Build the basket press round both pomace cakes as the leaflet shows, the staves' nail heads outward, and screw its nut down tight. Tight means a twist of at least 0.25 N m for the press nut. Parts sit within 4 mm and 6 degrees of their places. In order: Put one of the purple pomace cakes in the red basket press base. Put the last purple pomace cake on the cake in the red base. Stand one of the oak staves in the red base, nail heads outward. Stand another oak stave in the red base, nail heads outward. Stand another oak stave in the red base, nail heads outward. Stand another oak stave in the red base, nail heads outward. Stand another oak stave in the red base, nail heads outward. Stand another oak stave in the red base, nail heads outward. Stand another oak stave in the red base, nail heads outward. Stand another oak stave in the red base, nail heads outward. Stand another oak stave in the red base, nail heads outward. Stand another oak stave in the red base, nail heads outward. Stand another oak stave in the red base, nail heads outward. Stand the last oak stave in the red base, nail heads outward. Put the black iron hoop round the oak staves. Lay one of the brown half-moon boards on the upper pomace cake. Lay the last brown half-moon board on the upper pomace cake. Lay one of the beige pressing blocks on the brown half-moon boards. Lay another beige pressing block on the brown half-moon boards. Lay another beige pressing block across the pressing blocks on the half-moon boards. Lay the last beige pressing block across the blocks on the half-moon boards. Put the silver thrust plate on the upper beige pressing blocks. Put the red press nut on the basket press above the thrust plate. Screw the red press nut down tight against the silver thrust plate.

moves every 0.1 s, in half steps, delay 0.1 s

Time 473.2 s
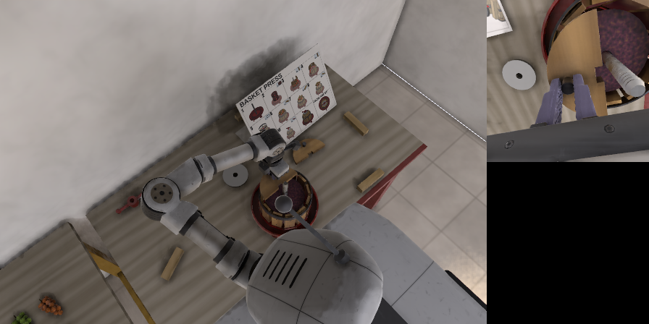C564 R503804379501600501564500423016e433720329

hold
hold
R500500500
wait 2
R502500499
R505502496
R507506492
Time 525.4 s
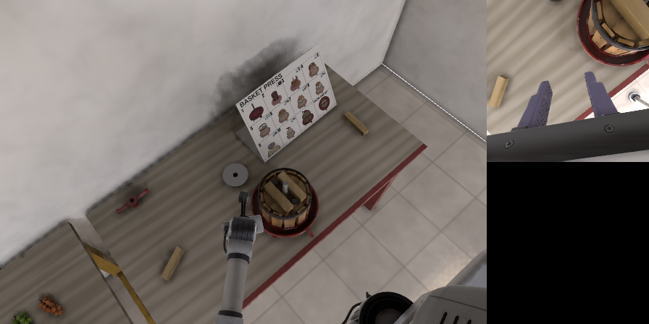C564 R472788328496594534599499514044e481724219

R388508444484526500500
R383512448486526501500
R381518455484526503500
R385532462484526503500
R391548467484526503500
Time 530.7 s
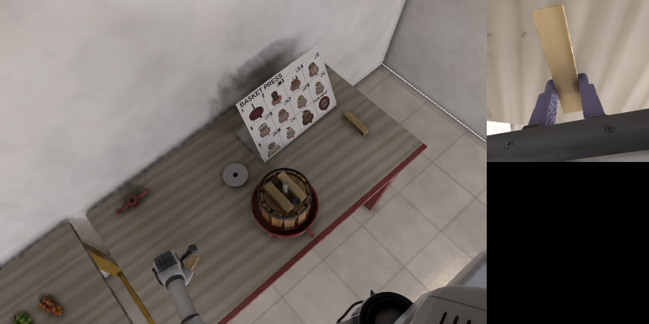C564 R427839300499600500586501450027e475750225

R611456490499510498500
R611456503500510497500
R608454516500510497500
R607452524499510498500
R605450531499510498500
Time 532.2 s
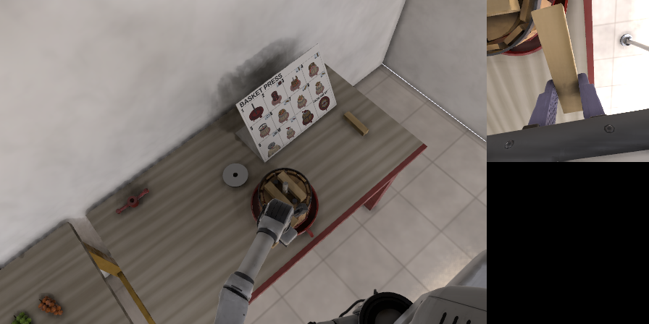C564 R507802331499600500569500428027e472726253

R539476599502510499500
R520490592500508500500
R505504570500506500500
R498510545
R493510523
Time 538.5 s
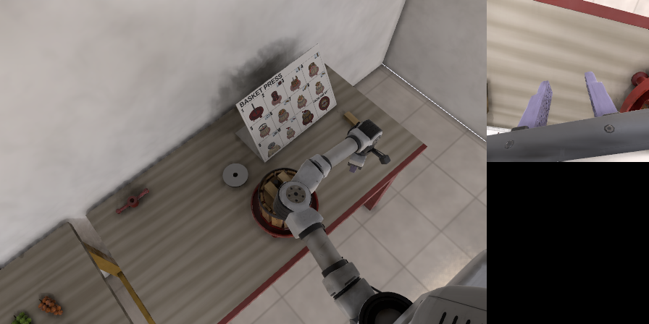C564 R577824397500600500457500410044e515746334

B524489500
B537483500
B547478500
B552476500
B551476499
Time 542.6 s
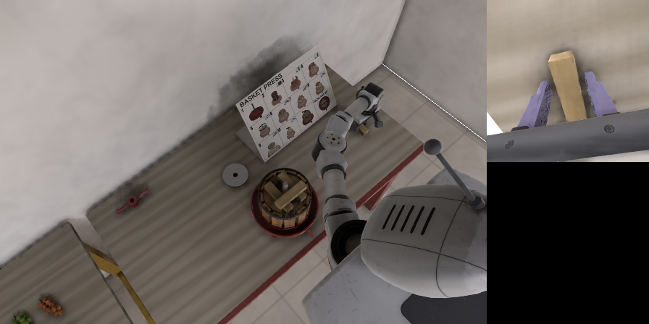C564 R596854455500600500420500440044e547767384

hold
R500500500500500500460
R500500500500500500460
R500500500500500500460
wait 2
R500500500500500500467
hold
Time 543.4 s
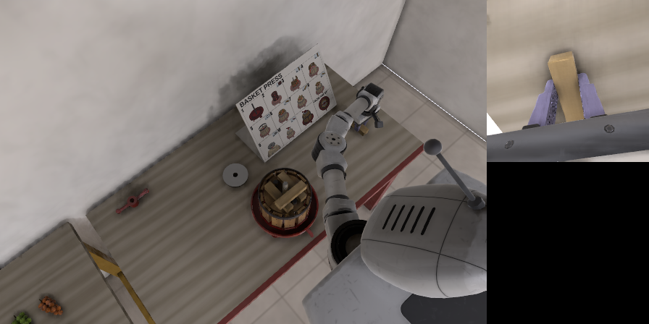C564 R596854455500600500420500440027e546767384

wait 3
R497492500500498500500
R496478501
R482460499500490500500
R458444496500478500500
R433440487500466500500
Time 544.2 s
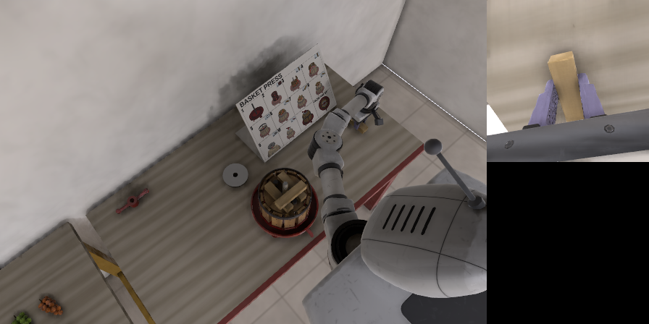C564 R591847454500600500425500433027e539762384

R416444478500460500500
R408450469499458498500
R405452459499456498500
R406454450498458501500
R409452445498462501500
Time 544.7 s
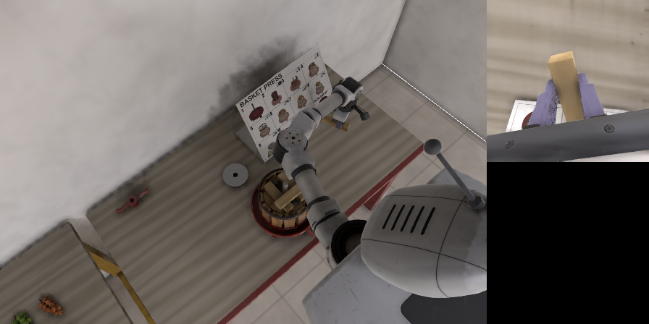C564 R569834447500600501453501412027e516754379

R411452441497462500500
R410452436499464498500
R413454434499464498500
R416452431498464501500
R419452429498466501500
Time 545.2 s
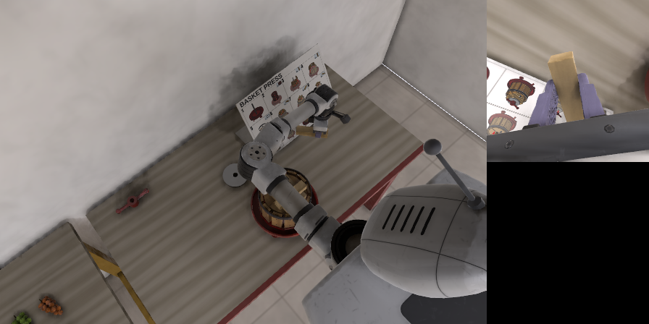C564 R545821430500600500486500401027e490743364

R422452426497466500500
R424452425499464498500
R426454424500462500500
R432456419498462501500
R438456417497460500500
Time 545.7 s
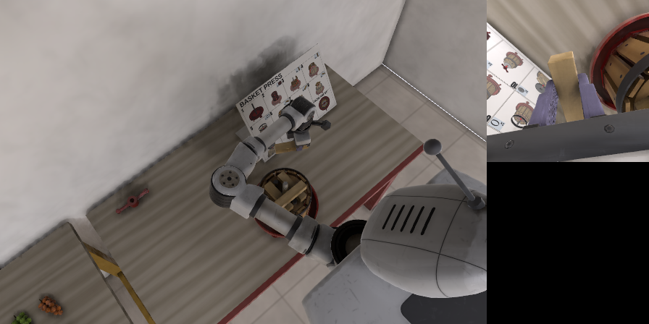C564 R522807407500600500523501403027e470730335

R445456416499458498500
R452458412500456500500e473472396
R465468412500458500500e483478406
R481484420497464500500e489480419
R495500437497474500500
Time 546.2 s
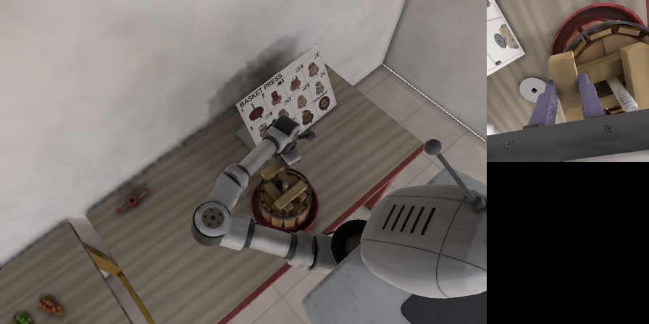C564 R511798383500600500558500418027e463723309

R503510462500484500500
R505512481
R504510489499498498500
hold
hold
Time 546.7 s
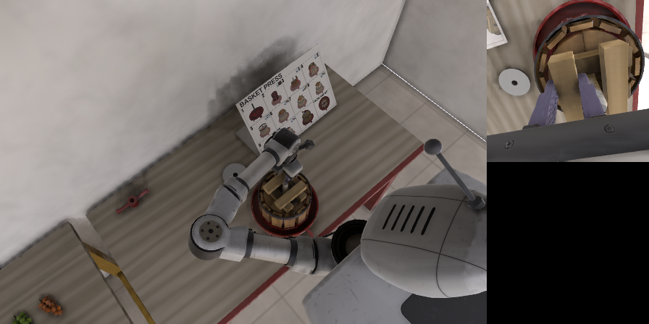C564 R512800377501600500564499423027e463723304

R500500500
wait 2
R502502499
R500506497500502503500
R500510497
R500510500
R500510500
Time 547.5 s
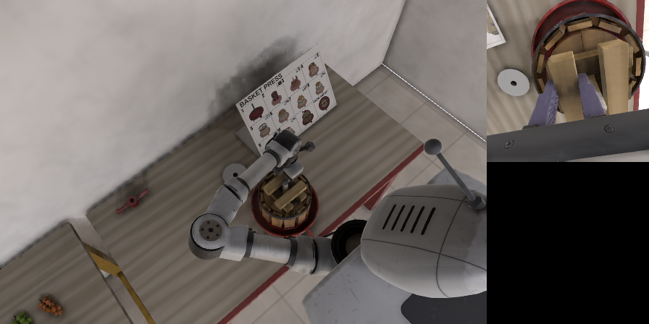C564 R512802377499600500563500422027e463724305

R500510500
R500510500
R500510500
hold
R500502500
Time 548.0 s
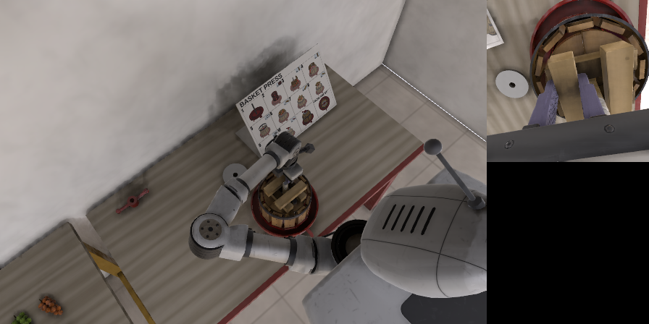C564 R512805377500600500563500422027e463725305

R500500500
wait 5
R499500498500500500517
hold
hold
hold
hold
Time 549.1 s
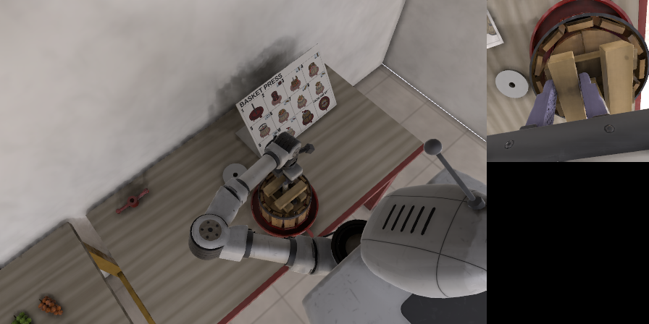C564 R512805377500600500563500422044e463725305

hold
R500492500
R500478500
R498460507
R495438525500502500500
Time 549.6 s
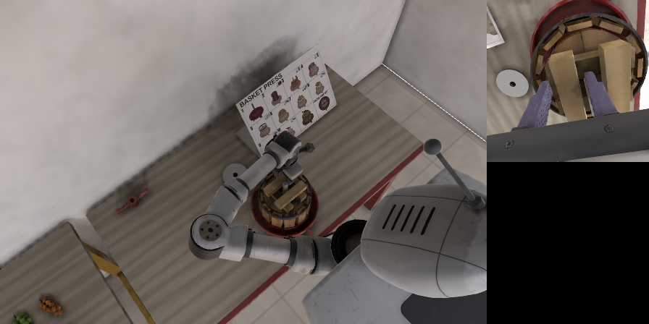C564 R512801377500600500563500422044e463722304

R486432550500504500500
R473448578500504500500
R453470592499504498500
R430486588500506500500
R414500575502506499500
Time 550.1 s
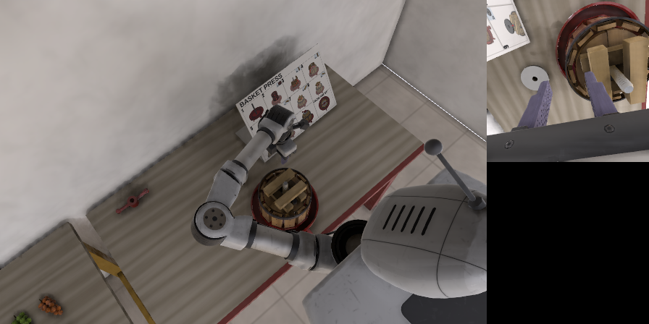C564 R504788395500600499560499420044e465720315

R401510559502506499500
R399532543
R410562526501504502500
R428588509
R445604498501502502500
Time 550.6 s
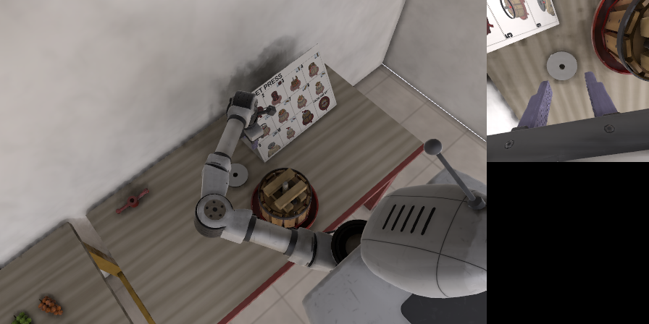C564 R479797407501600500557499418044e464730319

R457610491501502502500
R462612487501502502500
R464612488
R470614491500502500500
R477606493
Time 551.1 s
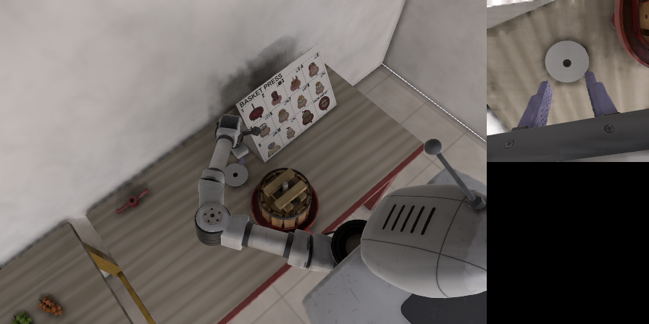C564 R468827405501600500556499417044e462747318

R482588494
R488564494
R493542495
R497522497
R500510500
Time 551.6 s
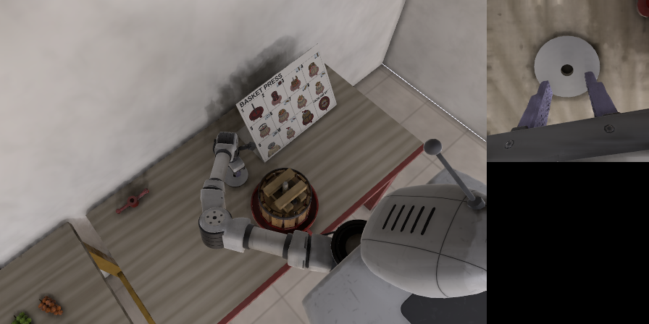C564 R464846404501600500555499417044e463755319

R500502500
hold
hold
R500500500500502500540
R500500500500502500540
R500500500500500500540
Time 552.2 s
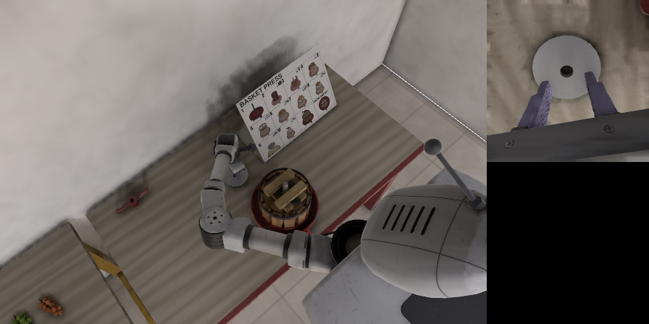C564 R464847404501600500554499416046e463755319

R500500500500500500540
R500500500500500500540
R500500500500500500527
hold
hold
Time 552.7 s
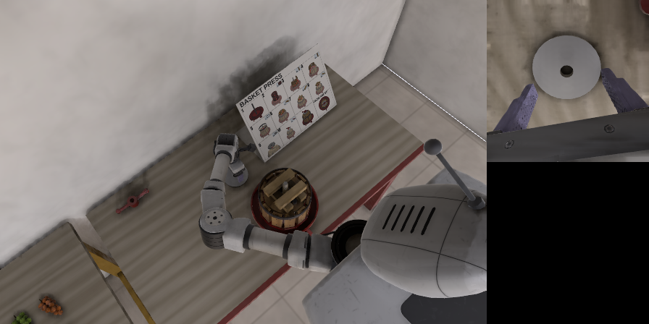C564 R464847404501600500554499416086e463755319

hold
hold
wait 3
R501504502
R501512502
R501520502
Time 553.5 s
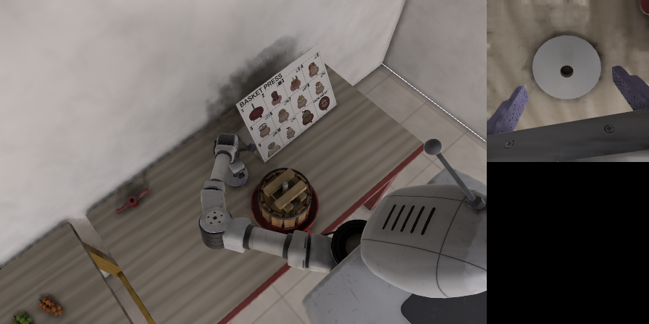C564 R465847404501600500554499416109e463756320

R501526502500500503500
R500530503
R500530503
R500526500
R500520500
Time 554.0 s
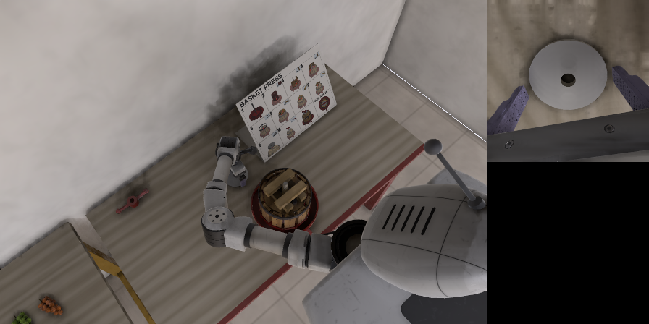C564 R465855404500600500554500416109e464760322

R501512502
R501506502
hold
hold
R500500500500500500460
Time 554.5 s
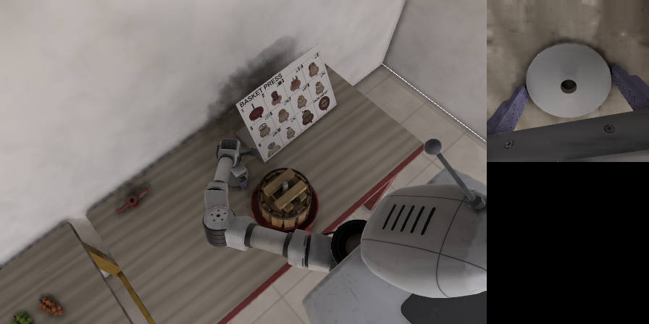C564 R465857405500600500554500416109e465761322

R500500500500500500460
R500500500500500500460
hold
R500500500500500500490
R500500500500500500490
R500500500500500500490
hold
R500498500
R500486500
R500468500
